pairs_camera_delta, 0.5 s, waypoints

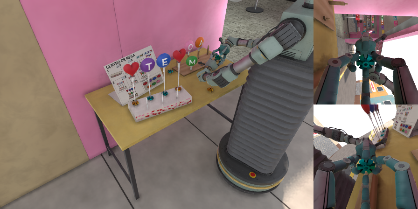R 473 -365 1615, -57 65 -49, -30 39 87, 60, tips 0 -38 146, 33 19 147, -32 18 146. L 465 -358 1609, 57 -65 50, -51 -76 -41, 37, tips 0 26 146, 23 -13 146, -23 -14 146. Base. Camera 988, -4 -75 -66

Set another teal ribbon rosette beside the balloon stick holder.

R: position x=+10 y=-10 z=+7 rotation rx=+0.0 ry=+0.0 rz=+0.0 grip=+4 thumb thumb_x=+0 thumb_y=-1 thumb_z=+0 index index_x=+2 index_y=+1 index_z=+0 middle middle_x=-2 middle_y=+1 middle_z=+0 | L: position x=+0 y=-1 z=+0 rotation rx=-0.1 ry=-0.1 rz=+0.7 grip=-15 thumb thumb_x=+0 thumb_y=-4 thumb_z=-1 index index_x=-5 index_y=+3 index_z=-2 middle middle_x=+5 middle_y=+3 middle_z=-2 | base forward=+0 left=+0 turn_left=+0.0
